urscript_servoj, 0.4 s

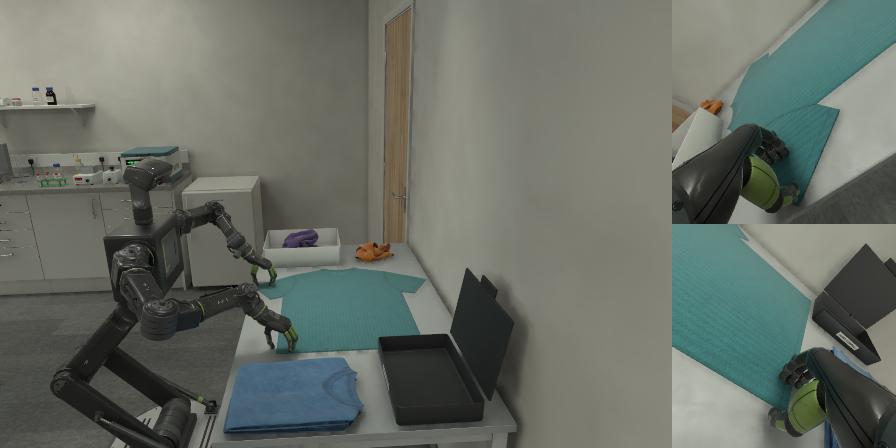R joints 75 59 -90 114 43 -63 67, 502 -240 21, 2 0 -100, 100 -1 2, 42, tips 15 18 124, 21 75 125, 4 75 125, -12 76 122, -28 78 109. L joints 72 74 -93 136 -145 66 -105, 392 254 21, 1 0 -100, -100 1 -1, 39, tips 15 -20 124, 21 -74 125, 4 -74 125, -12 -75 122, -27 -77 109. Torso joints 350. Base. Camera 645 -1581 852, 3 95 -30, 100 -4 -2
servoj([1.3092, 1.0356, -1.5677, 1.9869, 0.7446, -1.0930, 1.1718]) # right
rq_move(144) # right
set_thumb([0.015, 0.018, 0.124]) # right
set_index([0.021, 0.075, 0.125]) # right
set_middle([0.004, 0.075, 0.125]) # right
set_ring([-0.012, 0.076, 0.122]) # right
set_little([-0.028, 0.078, 0.109]) # right
servoj([1.2645, 1.2927, -1.6279, 2.3749, -2.5261, 1.1477, -1.8383]) # left
rq_move(150) # left
set_thumb([0.015, -0.020, 0.124]) # left
set_index([0.021, -0.074, 0.125]) # left
set_middle([0.004, -0.074, 0.125]) # left
set_ring([-0.012, -0.075, 0.122]) # left
set_little([-0.027, -0.077, 0.109]) # left
set_torso([0.350])
set_base([0.000, 0.000, 0.0000])

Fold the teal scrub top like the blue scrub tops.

servoj([1.2941, 1.0319, -1.5707, 1.9783, 0.7278, -1.0819, 1.1776]) # right
rq_move(142) # right
set_ring([-0.012, 0.077, 0.122]) # right
set_little([-0.027, 0.078, 0.109]) # right
servoj([1.2407, 1.2877, -1.6363, 2.3665, -2.5703, 1.1320, -1.8189]) # left
set_thumb([0.015, -0.019, 0.124]) # left
set_middle([0.004, -0.073, 0.125]) # left
